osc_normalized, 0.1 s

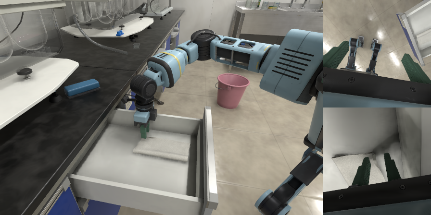R 459 -557 619, 0 0 -100, -74 -68 0, 29. L 428 -59 1026, 0 0 -100, 0 -100 0, 110. Camera 727 -69 1111, -48 -68 -55, -82 57 2

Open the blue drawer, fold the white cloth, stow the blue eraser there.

[-0.011, 0.037, 0.114, 0.006, 0.004, -0.001, 0.43, 0.000, 0.000, 0.000, 0.000, 0.000, 0.000, -1.00]
